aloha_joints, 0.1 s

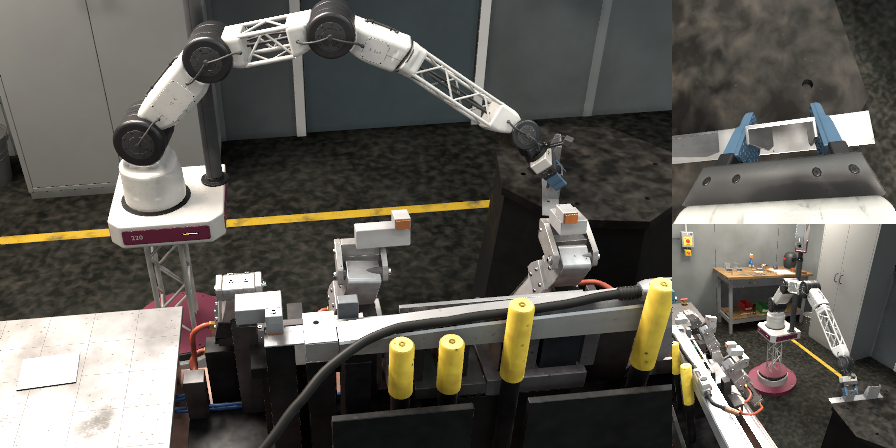R joints -82 42 29 55 -27 14 -146, 210 1211 779, 20 65 -73, 96 -30 0, 60. Camera 2111 384 2010, -82 7 -57, 10 99 -2
[-1.432, 0.736, 0.500, 0.953, -0.480, 0.239, -2.555, 0.64]

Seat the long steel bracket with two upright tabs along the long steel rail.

[-1.432, 0.734, 0.496, 0.956, -0.475, 0.242, -2.560, 0.53]
